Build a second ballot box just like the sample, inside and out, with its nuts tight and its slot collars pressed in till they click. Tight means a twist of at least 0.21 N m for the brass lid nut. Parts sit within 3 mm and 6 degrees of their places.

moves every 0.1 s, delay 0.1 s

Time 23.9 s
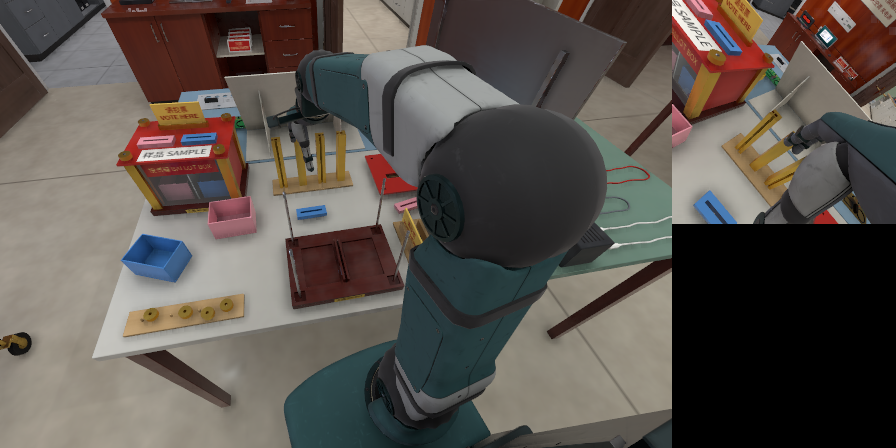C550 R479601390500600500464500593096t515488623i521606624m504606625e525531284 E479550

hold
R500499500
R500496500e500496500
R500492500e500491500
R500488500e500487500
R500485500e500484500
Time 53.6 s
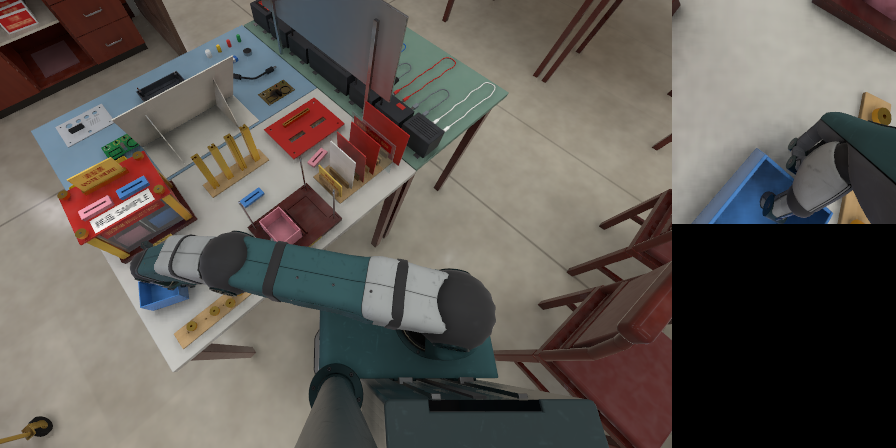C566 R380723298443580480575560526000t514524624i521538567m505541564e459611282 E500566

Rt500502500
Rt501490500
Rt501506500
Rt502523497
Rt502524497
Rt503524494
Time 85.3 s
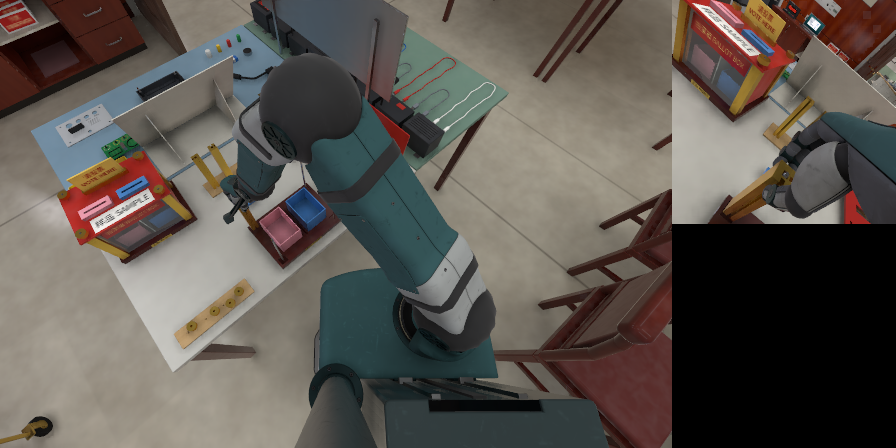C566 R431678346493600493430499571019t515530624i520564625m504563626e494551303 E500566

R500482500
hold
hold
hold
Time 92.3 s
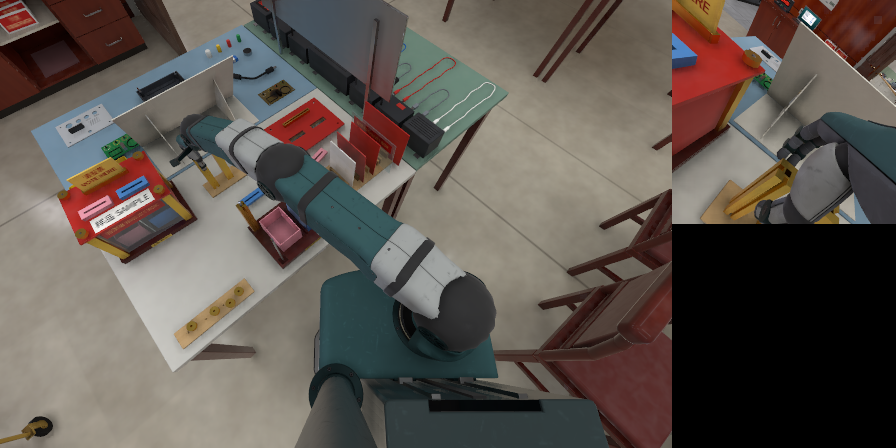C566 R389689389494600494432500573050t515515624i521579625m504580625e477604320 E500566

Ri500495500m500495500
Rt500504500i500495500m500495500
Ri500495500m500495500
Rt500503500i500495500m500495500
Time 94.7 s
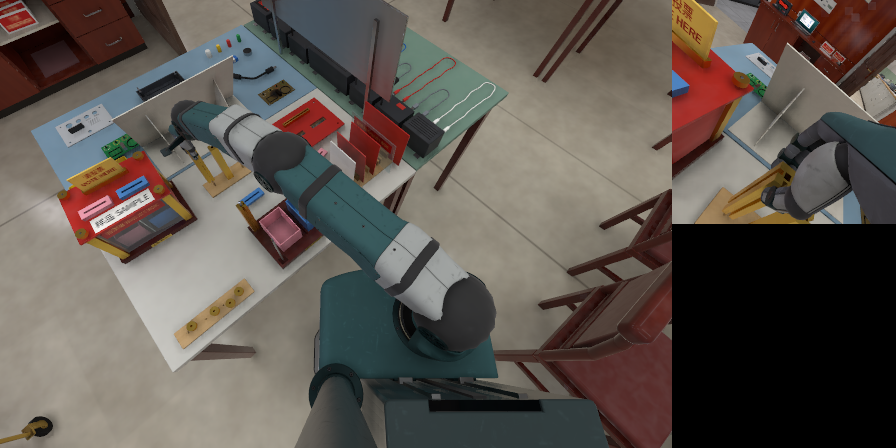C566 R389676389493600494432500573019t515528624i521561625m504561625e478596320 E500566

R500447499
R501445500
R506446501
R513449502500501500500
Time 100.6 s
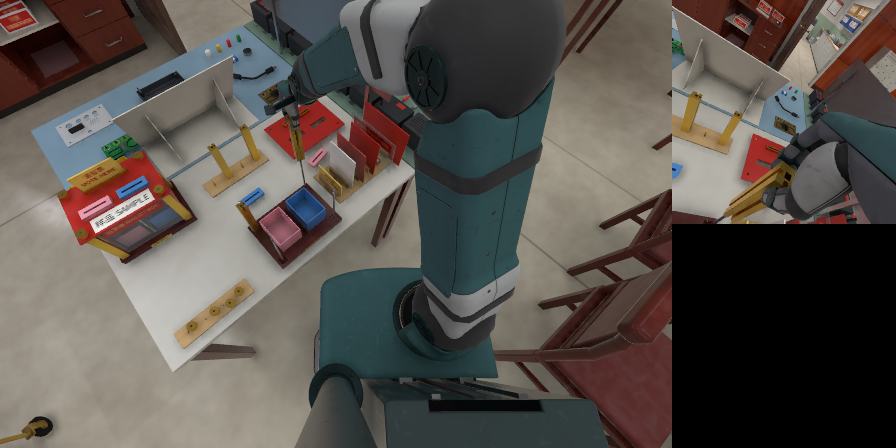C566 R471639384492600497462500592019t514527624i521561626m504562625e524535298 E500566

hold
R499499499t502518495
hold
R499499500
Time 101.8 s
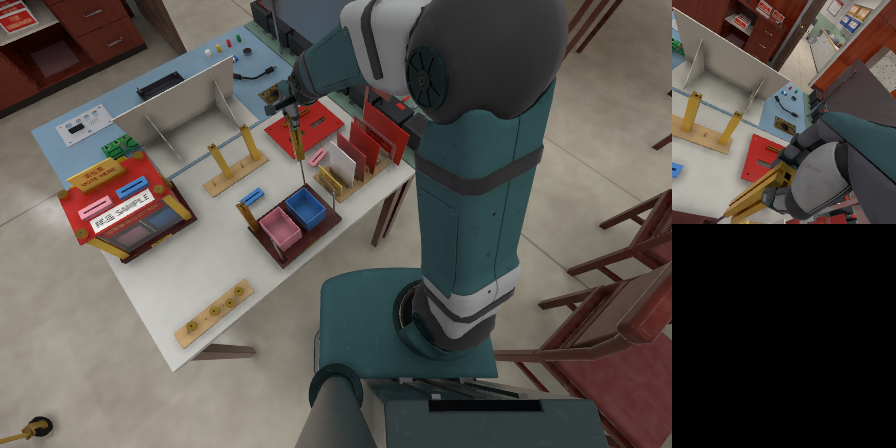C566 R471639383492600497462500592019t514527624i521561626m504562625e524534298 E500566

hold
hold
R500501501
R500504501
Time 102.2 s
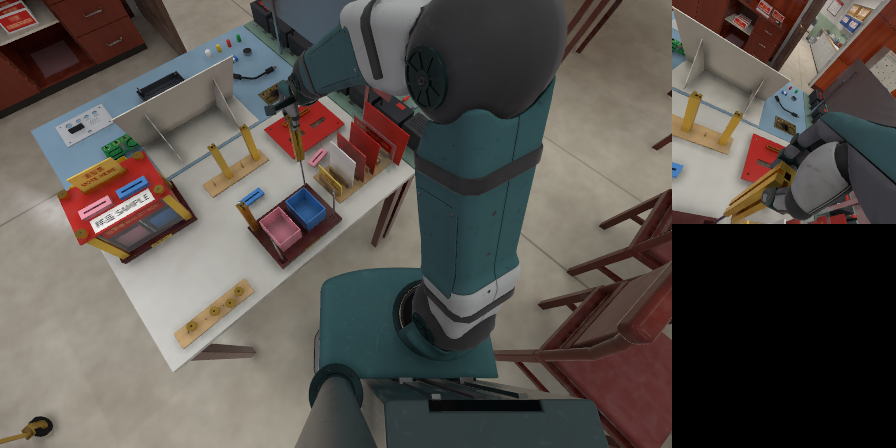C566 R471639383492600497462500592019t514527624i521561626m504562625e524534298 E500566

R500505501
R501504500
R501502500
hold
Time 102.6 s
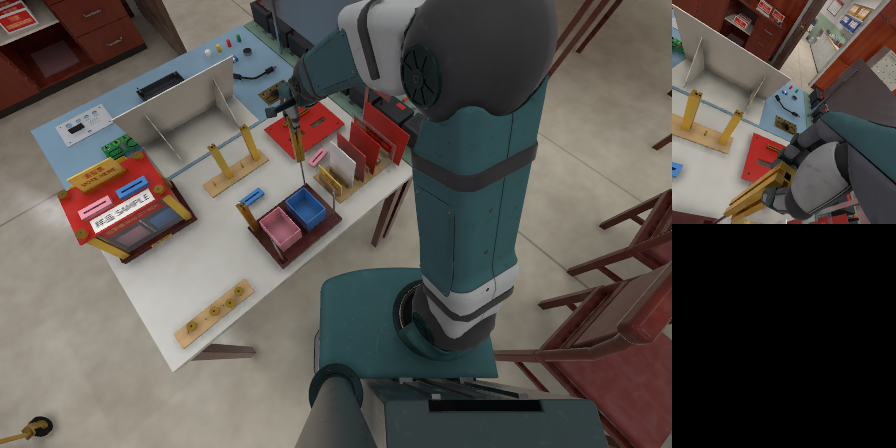C566 R471641383492600497462500592019t514527624i521561626m504562625e524535299 E500566

R500500500
hold
hold
R500502500
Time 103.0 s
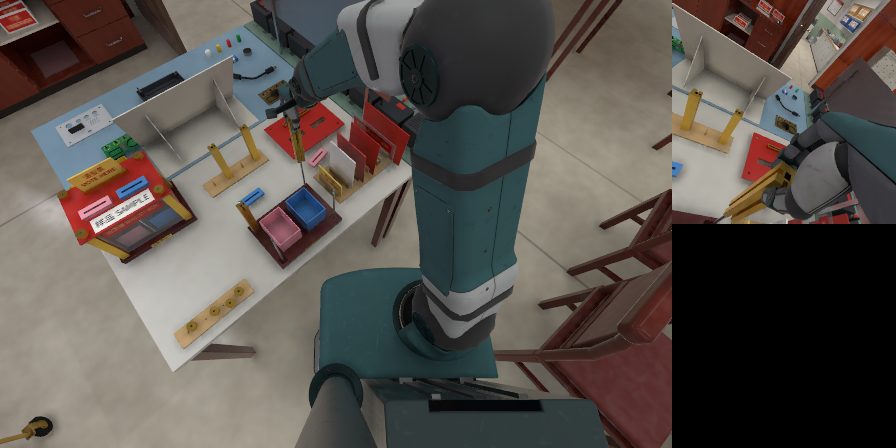C566 R471642384492600497462500592019t514527624i521561626m504562625e523535299 E500566

R500506500
R500511500
R501515500
R501517499500499499500
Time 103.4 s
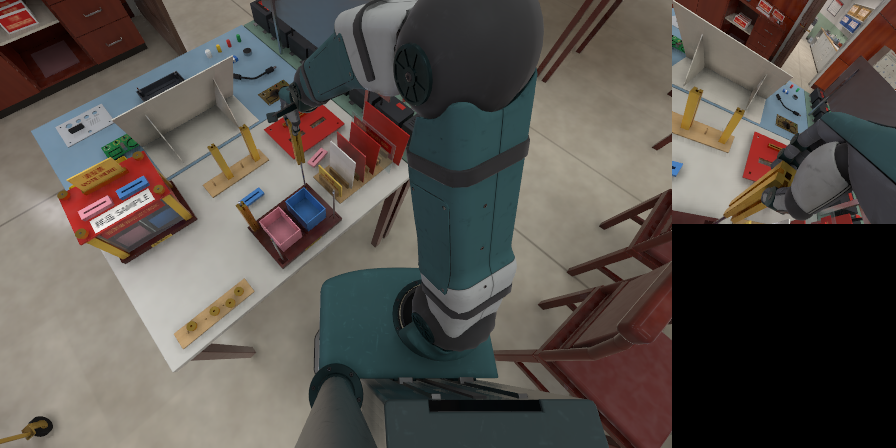C566 R471645384492600497462499592019t514527624i521561626m504561625e522537302 E500566

R500521499500498499500
R499522499501496498500t502516495i499489496
R499519500502494496500
R500519499502493495500
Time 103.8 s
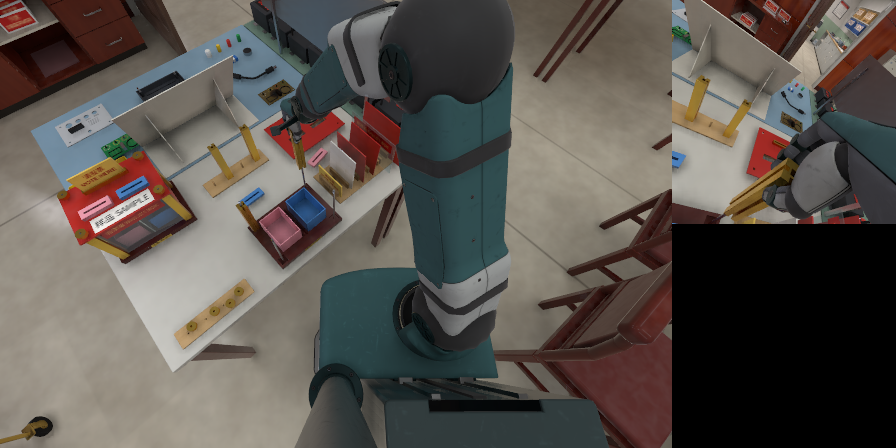C566 R471654383496600498457500590016t515529624i520560626m504561625e520540306 E500566

R500521499503491495500
R499523499504490494500
R499523498504489494500
R499522498504489494500
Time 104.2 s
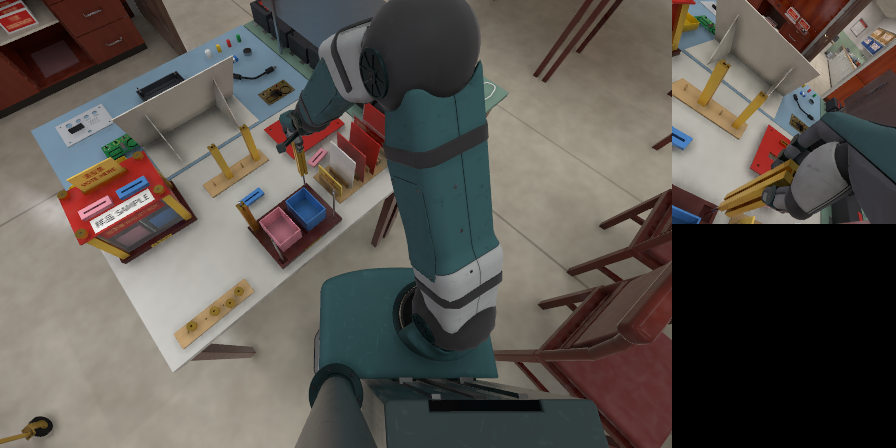C566 R471664383504600503444500583017t515528624i520560626m504561625e516544311 E500566

R500521499504490494500
R500518499503492496500
R500515499503495497500
R500509499502497498500
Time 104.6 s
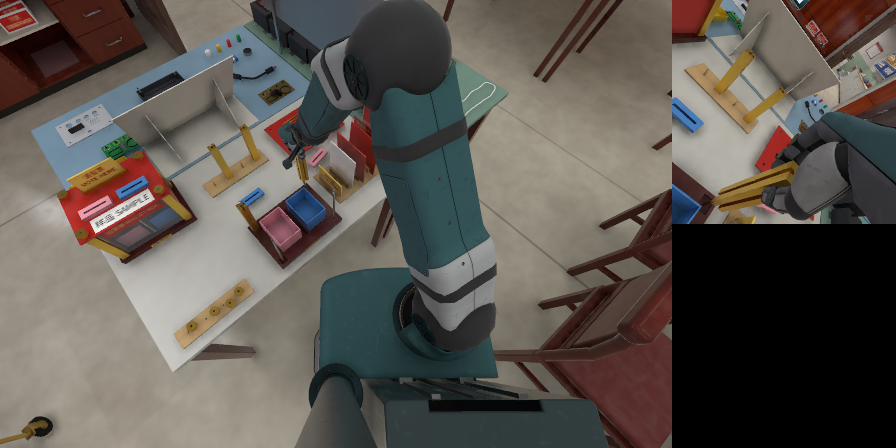C566 R470673383510599509434500575018t515527624i520561626m504561625e513548315 E500566

hold
hold
R501500499501498499500
R500500499502496498500
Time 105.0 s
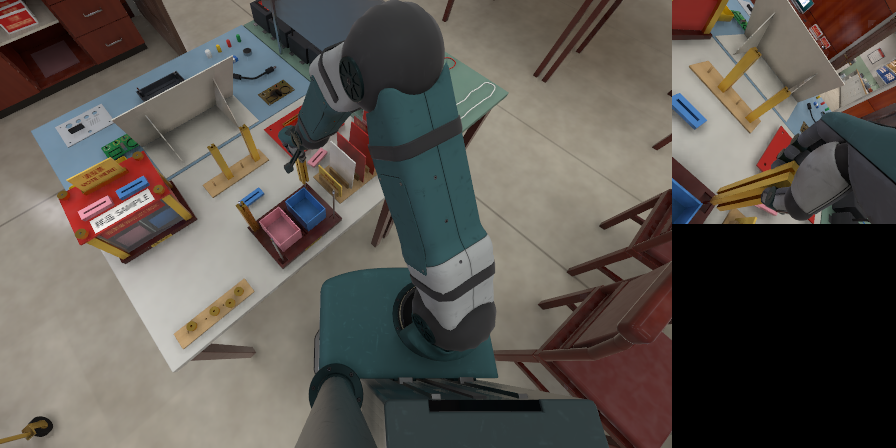C566 R470674383511599511432500574019t515527624i520561626m504561625e512549315 E500566

hold
hold
R500516500
R500532500
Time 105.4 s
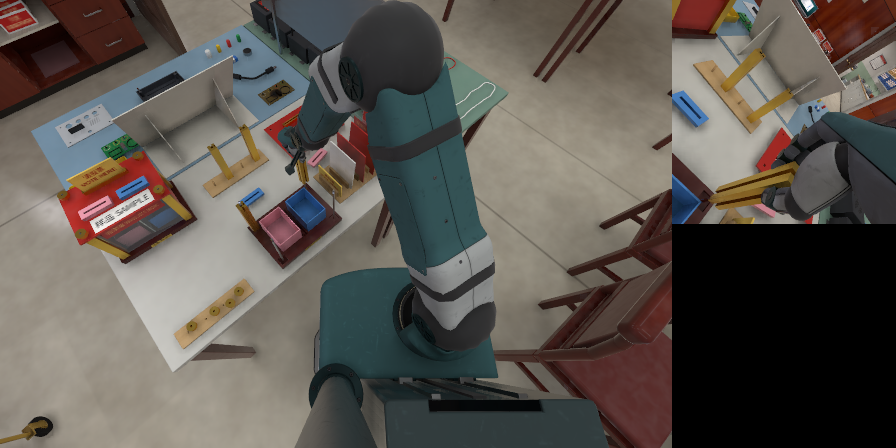C566 R470676383512598512431499572019t514527624i520561626m504561625e511551317 E500566

R500538500
R500535499
R501517499
R501499499
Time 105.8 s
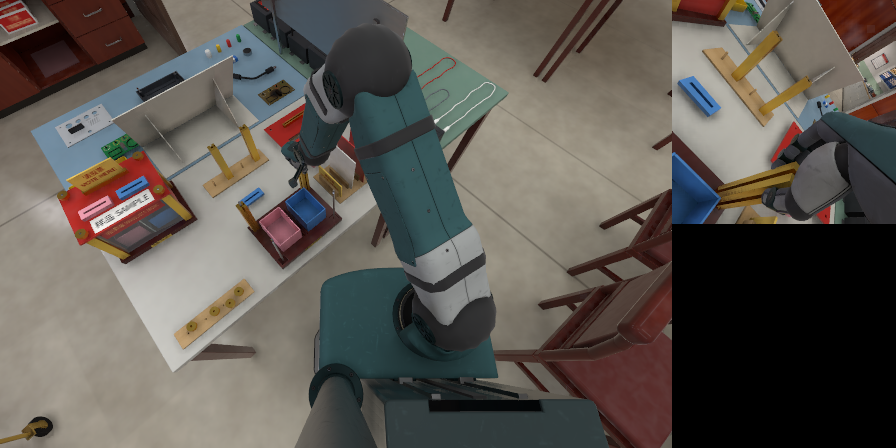C566 R470689383512598512431499572019t514527624i520560626m504561625e508559323 E500566

R501496499
R500497500
hold
hold
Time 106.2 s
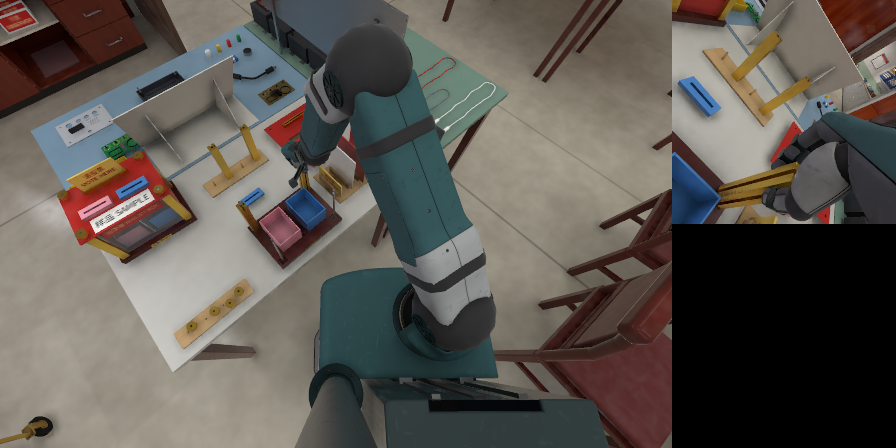C566 R470688383512599512431500572019t514527624i520560626m504561625e508558322 E500566

R500488500
R500476500499501500500
R501472499499502501500
R501475499
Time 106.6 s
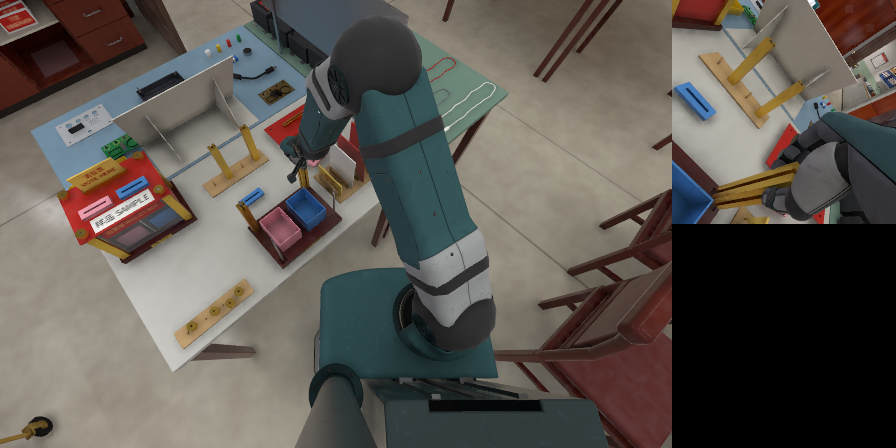C566 R470680383512599511432500573019t514527624i520561626m504561625e510553319 E500566

R500485500
R500494500
hold
hold
R500515500
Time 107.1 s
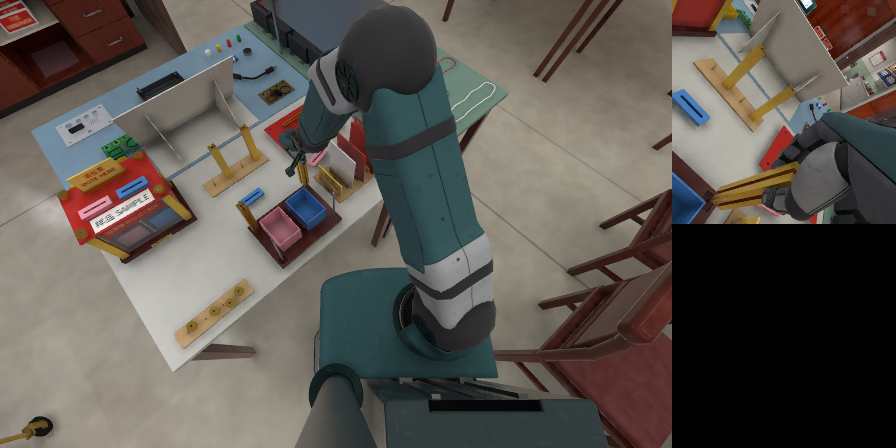C566 R470677383512599511432500573019t514527624i520560626m504561625e512551317 E500566

R500531500
R500539500
R500535499
R500516499
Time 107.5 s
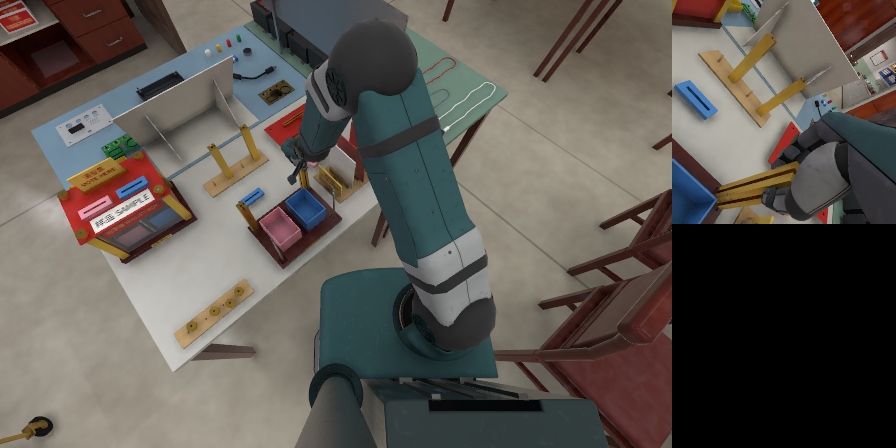C566 R470688383512599511432500573019t514527624i520561626m504561625e508558322 E500566

R501499499
hold
R500498500
hold
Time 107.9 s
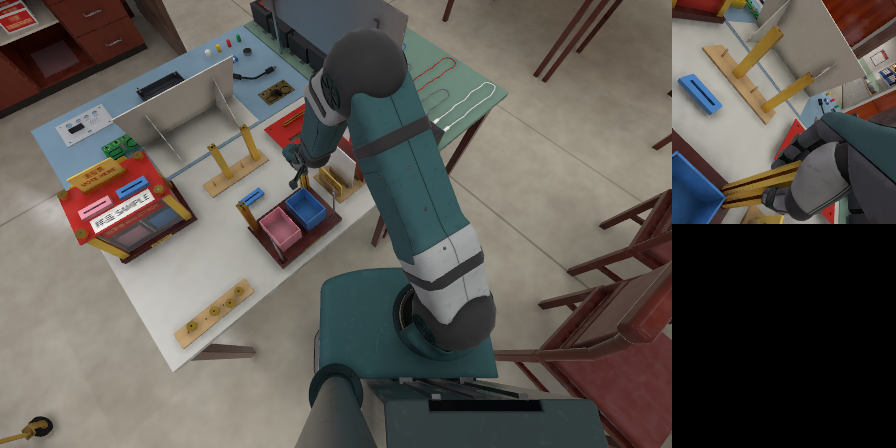C566 R470691383512599511432500573019t514527624i520560626m504561625e507560324 E500566

hold
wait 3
R500498500
hold
hold
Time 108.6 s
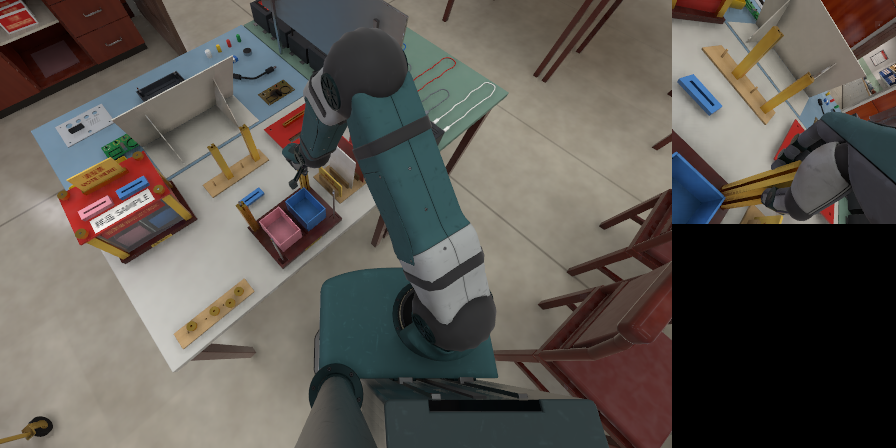C566 R470691383512599511432500573019t514527624i520561626m504561625e507560324 E500566

hold
Rt501510498i500494498m500496499
Rt499500500i500499500m500499500
Rt500498500i500502500m500502500
Rt500496500i500504500m500504500
Rt501491499i500513499m500512499
Rt501489500i500516500m500514500
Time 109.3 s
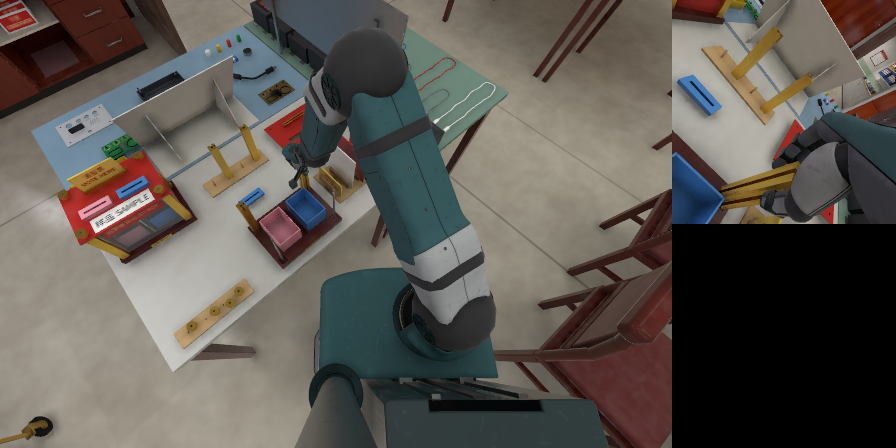C566 R470691383511599511432500573030t514521624i520566626m504567625e507560324 E500566

Rt501494500i500511500
Rt500499500
Rt500501500i501501500
hold
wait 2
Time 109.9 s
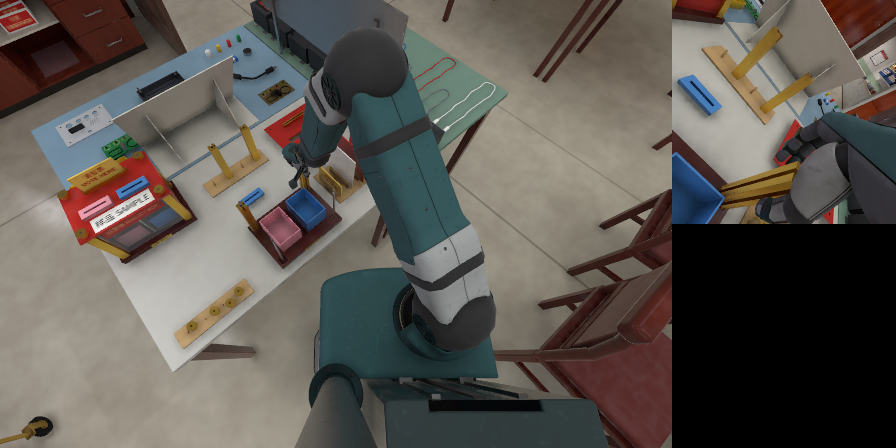C566 R470691383512599511432500573046t515516624i521578626m504577625e507560324 E500566

R500492500t500497500i500503500m500503500
R500482500
R501470499
R499461501
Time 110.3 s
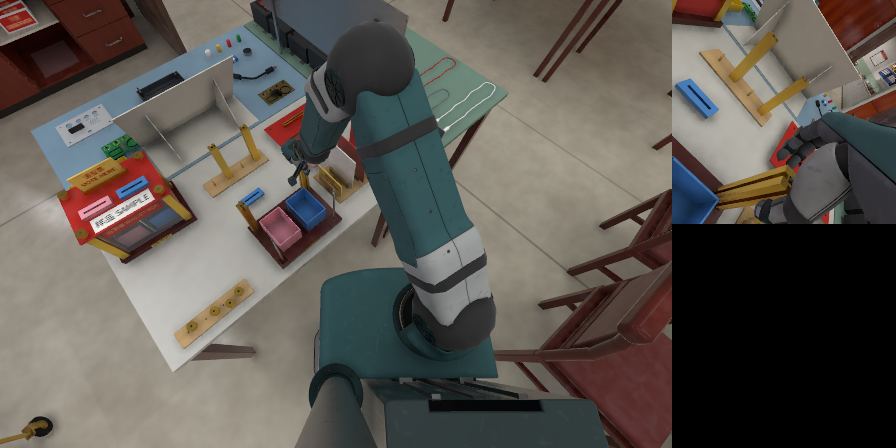C566 R470683383511599511432499573052t515514624i521580626m504580625e510555320 E500566

R494461506499500500500
R487466513
R474481523499500501500
R463495532499500502500
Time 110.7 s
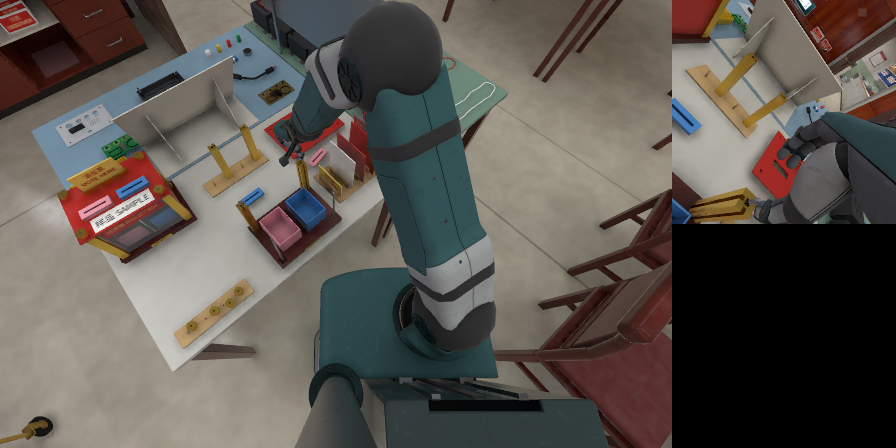C566 R466670387511599510432500573052t515513624i521580626m504580625e512549315 E500566

R459502535499500502500
R457502534499500502500
R456501533499499502500
R456501533
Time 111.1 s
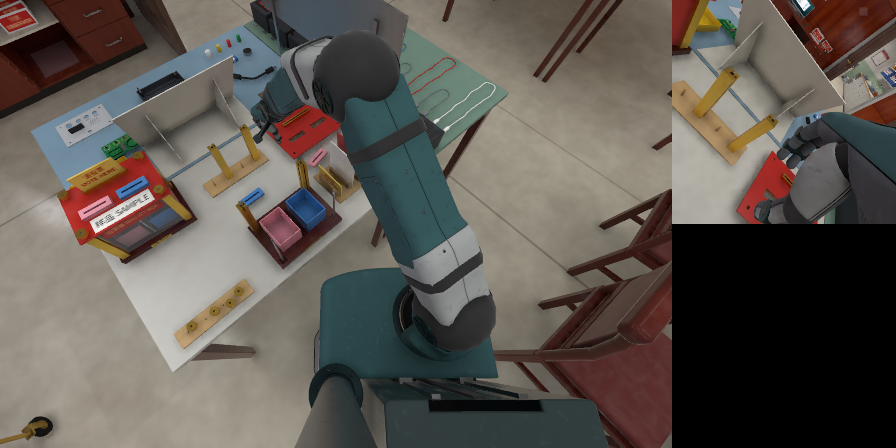C566 R448670402509599508432500573052t515513624i521580626m504580625e505559322 E500566

R455502532499500502500
R455503530499500502500
R461509525
R469515519500499502500
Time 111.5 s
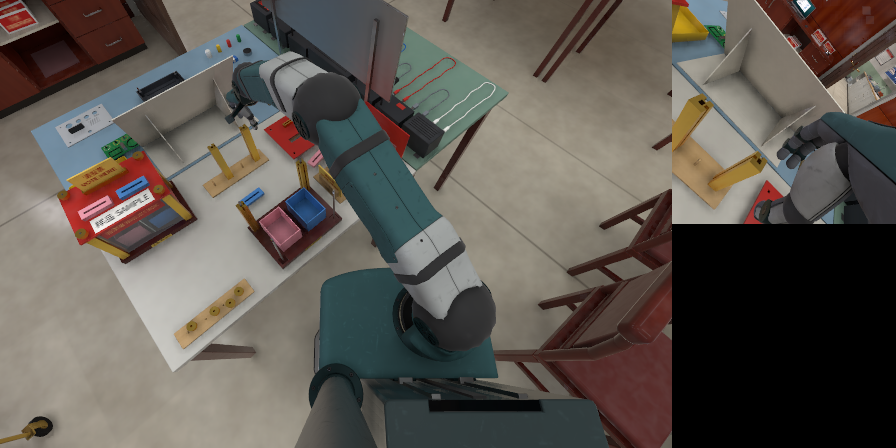C566 R429671415507600505431501573052t515513624i521580626m504580625e496578329 E500566

R482518510
R494517503501500501500
R500510500
hold
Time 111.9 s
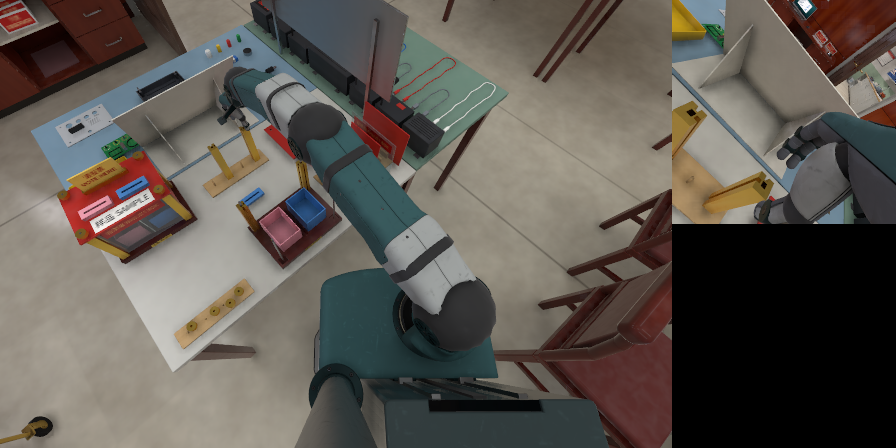C566 R422678419506600505431500573052t515513624i521580626m504580625e492594332 E500566

hold
hold
R500507500
R500514500
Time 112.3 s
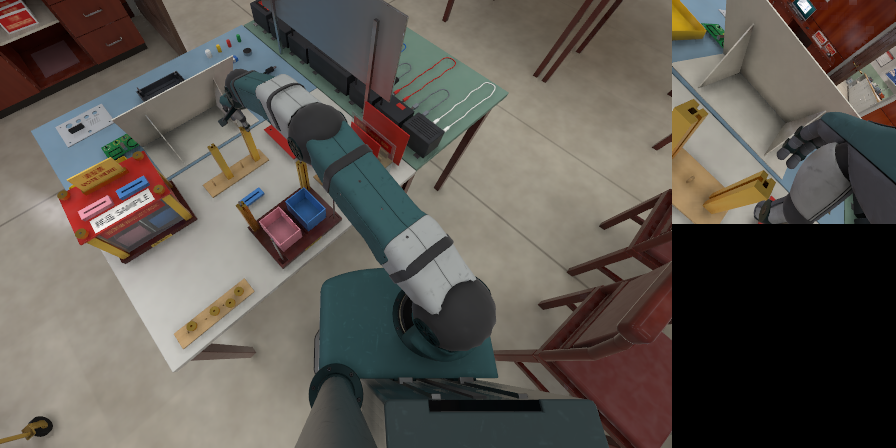C566 R422679419506600506431500573052t515513624i521580626m504580625e492595332 E500566

R500518500
R500519501
R500517501
R500514500
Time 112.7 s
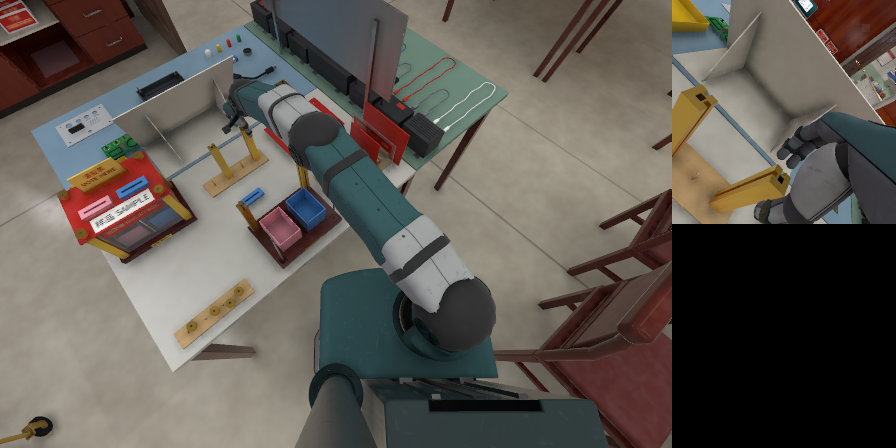C566 R422687419506600506431500573052t515513624i521580626m504580625e491599333 E500566

R500508500
hold
hold
hold
Rt500506500i500495500m500495500
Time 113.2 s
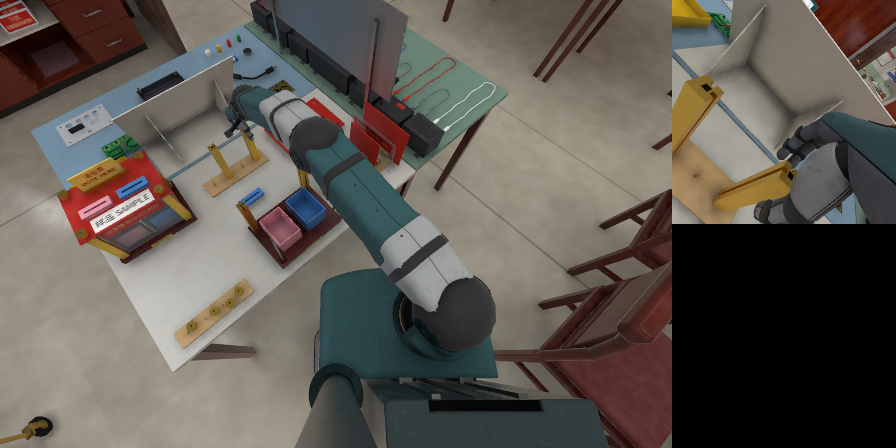C566 R422689419506600506431500573052t515513624i521580626m504580625e491602333 E500566

hold
Ri500495500m500495500
Rt500504500i500494500m500495500
Rt500504500i500494500m500495500
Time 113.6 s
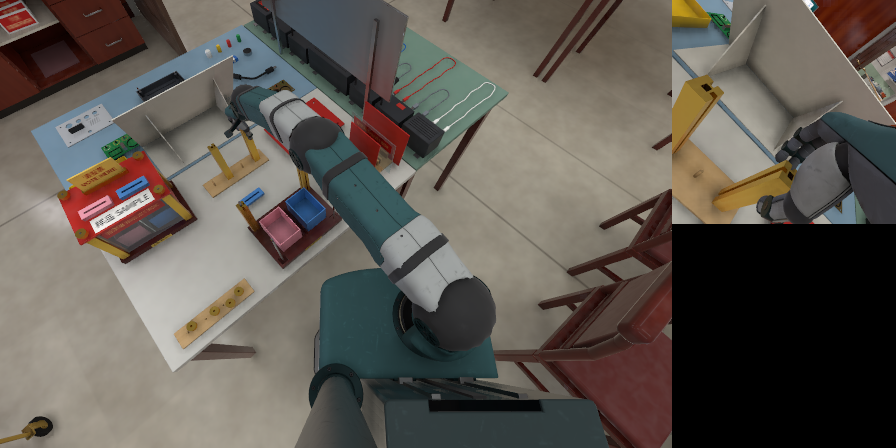C566 R422689419506600506431500573040t515519624i521574626m504574625e491602333 E500566

Rt500504500i500494500m500495500
Rt500504500i500494500m500495500
Rt500504500i500494500m500495500
Rt500504500i500494500m500495500
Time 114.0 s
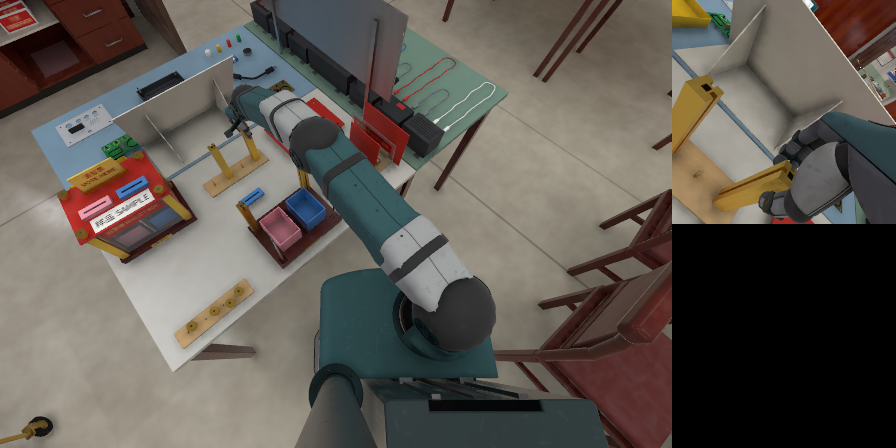C566 R422689419506600506431500573028t515524624i521566626m504567625e491602333 E500566

Rt500505500i500494500m500495500
Rt500505500i500494500m500495500
Rt500500499i500499499m500495500
Rt500503499i500496499m501500500
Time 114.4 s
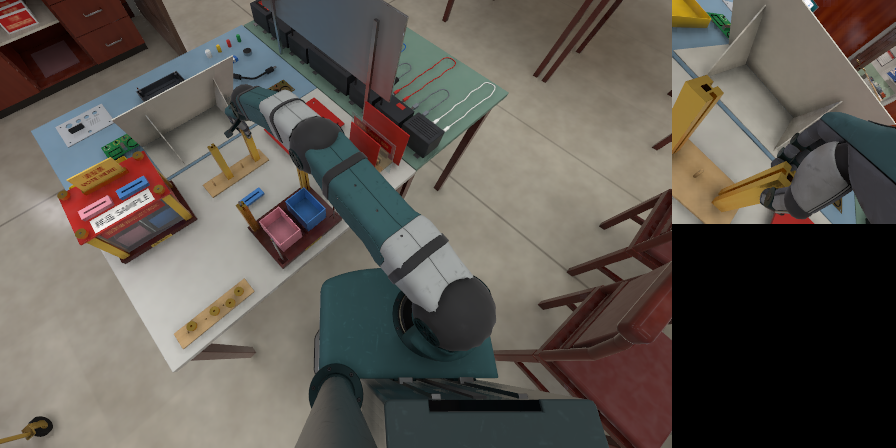C566 R422689419506600506431500573021t515526625i521562626m504562626e491602333 E500566

Rt501510498i499493498m500499499
Rt501517496i499489497m500497498
Rt502520495i499487496m500495498
Rt502518495
R500495500t502518495m500494498
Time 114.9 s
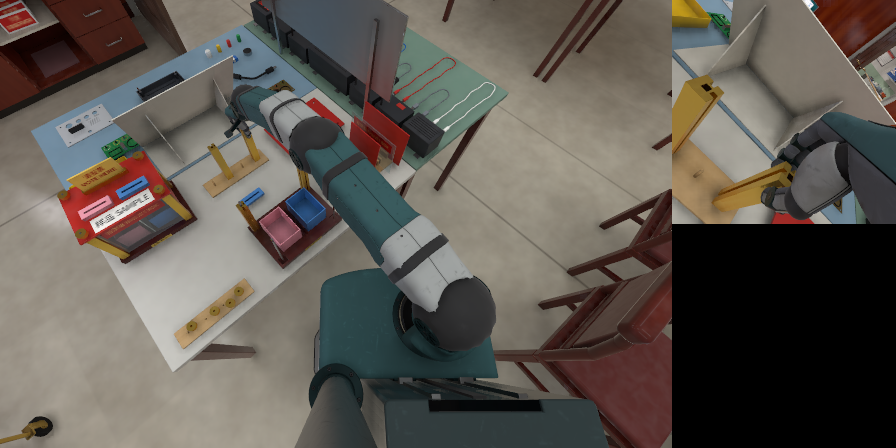C566 R422689419506600506431500573019t515528624i521561626m504562625e491602333 E500566

R500487500
R500477500
R501468499
R501460500
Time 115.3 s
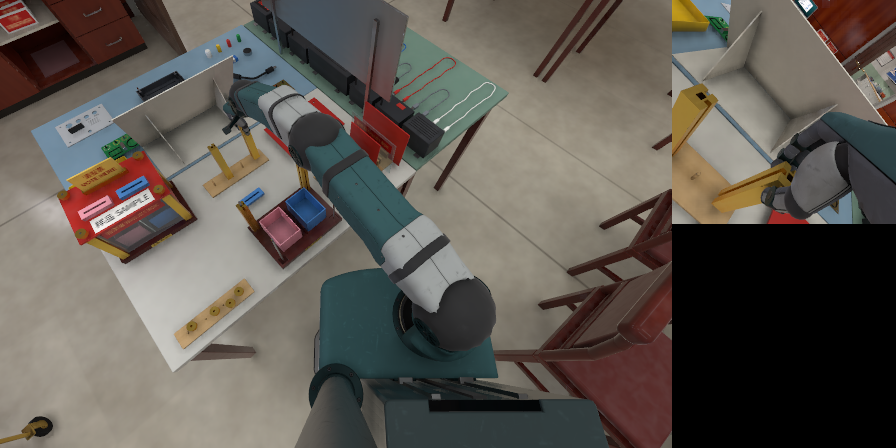C566 R422683419506600506431500573019t515528624i521561626m504562625e492595332 E500566

R500452500
R500447500
R501445500
R504445498
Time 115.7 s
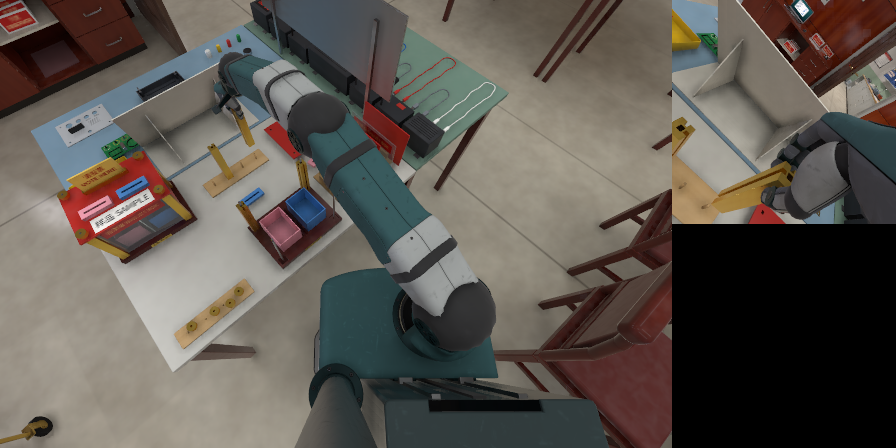C566 R422662419506600506431500573019t515528624i521561626m504562625e494583329 E500566

R508446496
R517452490500501500500
R529463482500502500500
R539475476499503500500
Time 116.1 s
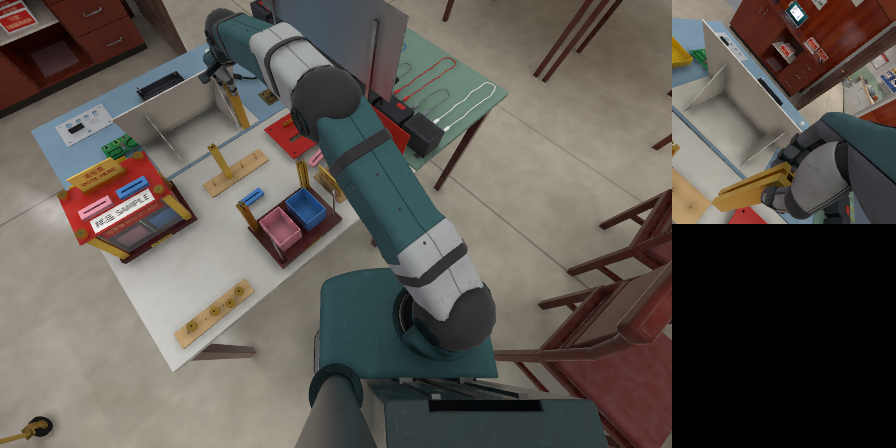C566 R428640416506600506432499573019t515528624i521561626m504562625e500565323 E500566

R544488471499503500500
R545496469499503499500
R545499468499503499500
R545500467499503500500
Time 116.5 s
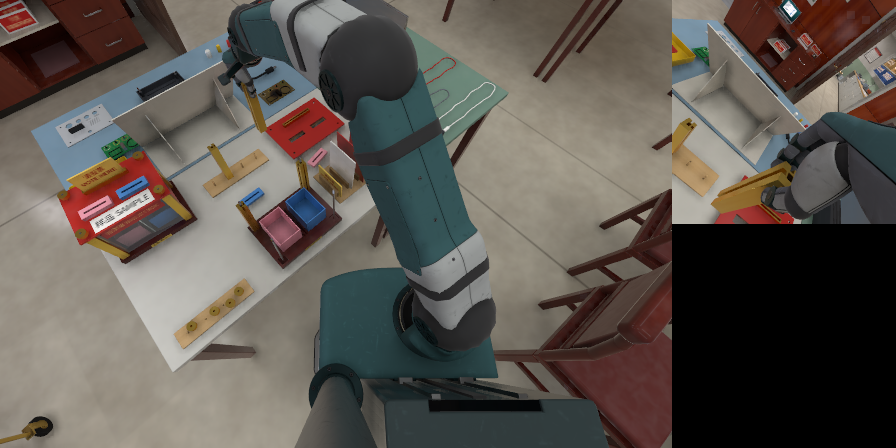C566 R446636403506600506435499576019t515528624i521561626m504562625e512547312 E500566

R544500466499503500500
R543500466499503499500
R542501465499503499500
R542501463499504500500
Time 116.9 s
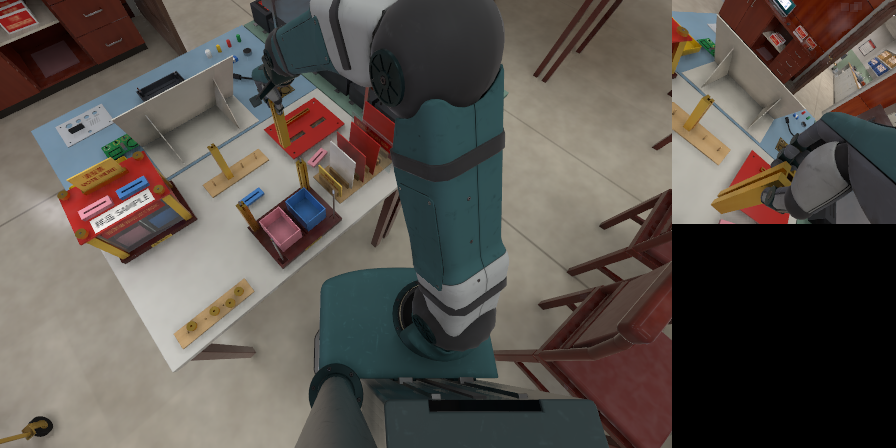C566 R465636388506600506439499579019t515528624i521561626m504562625e522535299 E500566

R541500462499504500500
R540500462499503499500
R539500461499503499500
R537500461499503499500
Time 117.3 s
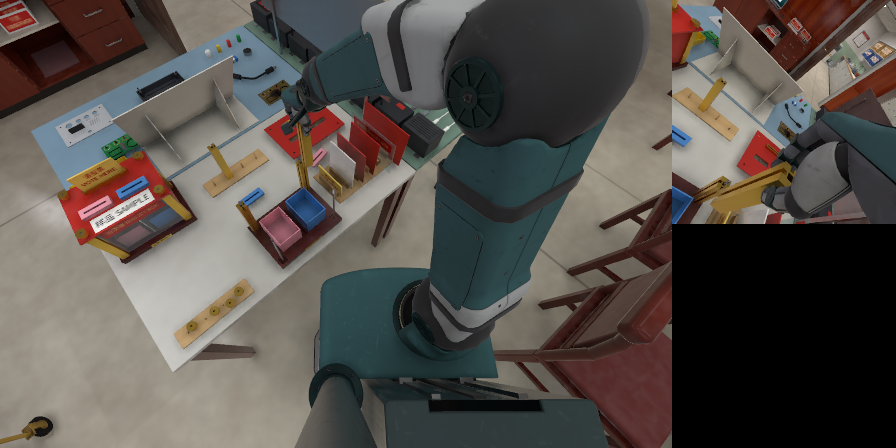C566 R482636371506600505444499583019t515528624i521561626m504562625e533528284 E500566

R534500463499503499500
R526502470499503500500
R516504482
R508504492
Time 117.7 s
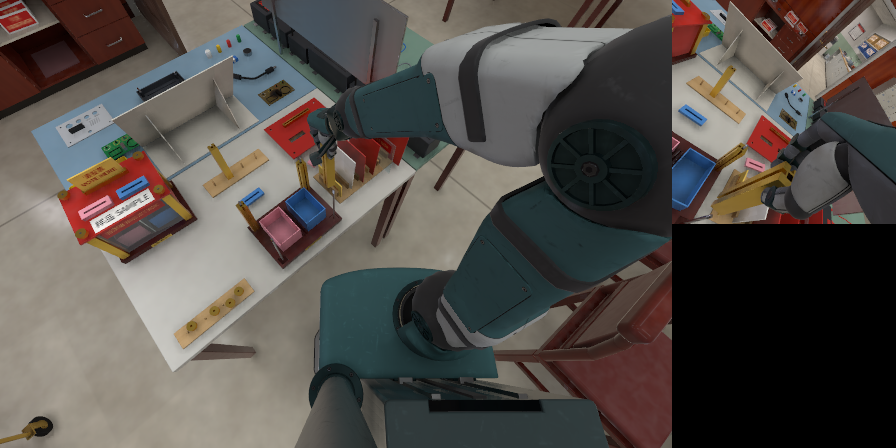C566 R494636357506600505447499585019t515528624i521561626m504562625e539526272 E500566

R504503498
hold
hold
R500499500500500500500
